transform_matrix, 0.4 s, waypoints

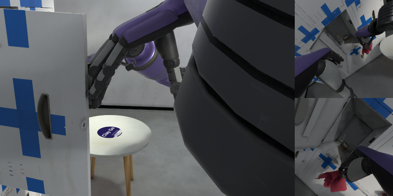R 914 -249 659, 27 1 -96, 95 15 27, 0, tips 25 70 218, 40 91 221, 7 89 219, -22 88 213, -48 91 191. L 663 3 815, 0 0 -100, -100 0 0, 168, tips 26 18 216, 37 -182 218, 7 -183 219, -22 -184 213, -49 -181 180. Camera 681 562 1010, -6 -94 -33, -100 5 6
right matrix: -0.147 0.952 0.267 0.914 0.989 0.150 0.011 -0.249 -0.030 0.266 -0.964 0.659; gripper: 0.000; thumb: 0.025 0.070 0.218; index: 0.040 0.091 0.221; middle: 0.007 0.089 0.219; ring: -0.022 0.088 0.213; little: -0.048 0.091 0.191
left matrix: -0.001 -1.000 -0.001 0.663 -1.000 0.001 -0.001 0.003 0.001 0.001 -1.000 0.815; gripper: 0.168; thumb: 0.026 0.018 0.216; index: 0.037 -0.182 0.218; middle: 0.007 -0.183 0.219; ring: -0.022 -0.184 0.213; little: -0.049 -0.181 0.180

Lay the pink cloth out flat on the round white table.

right matrix: -0.439 0.884 0.161 0.863 0.898 0.439 0.041 -0.388 -0.034 0.162 -0.986 0.643; thumb: 0.030 0.108 0.203; index: 0.035 0.067 0.211; middle: 0.008 0.080 0.215
left matrix: 0.000 -1.000 0.000 0.662 -1.000 0.000 0.000 0.003 0.000 0.000 -1.000 0.815
